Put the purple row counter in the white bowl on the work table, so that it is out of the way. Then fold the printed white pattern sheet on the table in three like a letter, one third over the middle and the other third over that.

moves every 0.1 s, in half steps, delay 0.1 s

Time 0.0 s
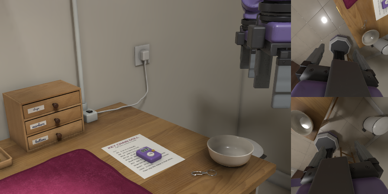C520 R580570495500600500503500600094e639477448 L556551387500600500503500600094e615485329

hold
R499500498
R490504498503500497500
R476510494506500492500e477506507
R457518487512500487500e461510513
R434526476515500484500e445516519
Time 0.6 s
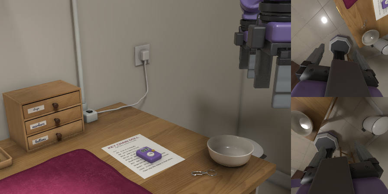C520 R578571494503600502503498600094e635478449 L556551387500600500504500600094e615485329

R415536463520500483500e428526521
R395546446524502485500e415536524
R379556428525504489500e405546528
R366566410523508499500e399558530
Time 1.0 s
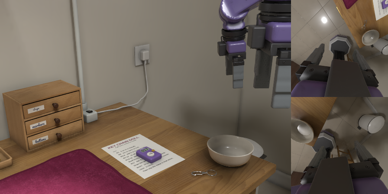C520 R563577487513598514503485599094e621484453 L556551387500600500503500600094e615485329

R357572394519514510500e397570531
R354574381514520519500e401582533
R355568377508530527500e407590533
R362562381501538534500e415596534
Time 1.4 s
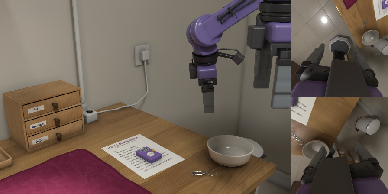C520 R539589470511596524512474596094e604497458 L556551387500600500503500600094e615485329

R370552396494548539500e427598532
R381542418489554539500e440596531
R392534443486558539500e450592531
R409528468485560534500e461582526
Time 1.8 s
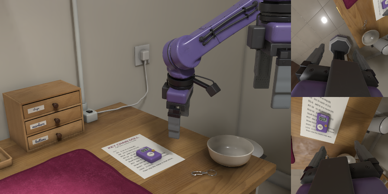C520 R518598453498598521542482589094e593514463 L556551387500600500503500600094e615485329

R424522489485556529500e470570521
R442518503488548523500e480554517
R458512507492536515500e488542513
R477508507495522510500e492524509
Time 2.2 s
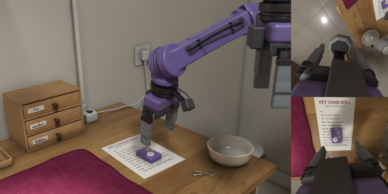C520 R505602450488598516570497572094e588525466 L555551387500600500504500600094e615485329

hold
hold
hold
hold
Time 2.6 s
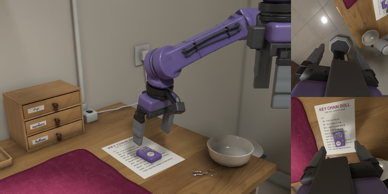C520 R503603451486598515575500567094e588526466 L556551387500600500503500600094e615485329

R495524504500500500481
R491548508500500500474
R489562509
R489560509
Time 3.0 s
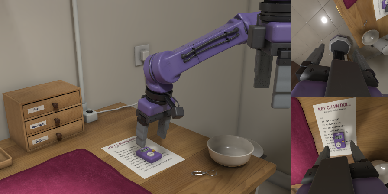C520 R502609452487598515575500567068e587531465 L556551387500600500503500600094e615485329

R492554509
R495546507
R495530504
R498514501500500500497
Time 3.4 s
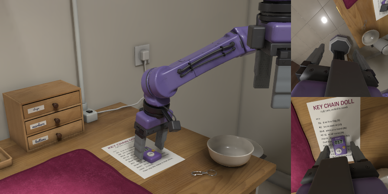C520 R501617453487598515575500567068e586537464 L556551387500600500503500600094e615485329

hold
R500500500500500500470
hold
hold
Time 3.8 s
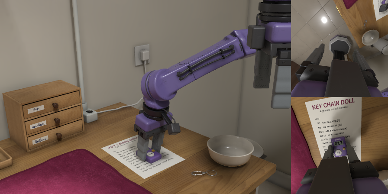C520 R501617453487598515575500567043e586538464 L556551387500600500503500600094e615485329

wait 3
R500472500
R502442499
R511410498500496500500
R527400498500488500500e522402531
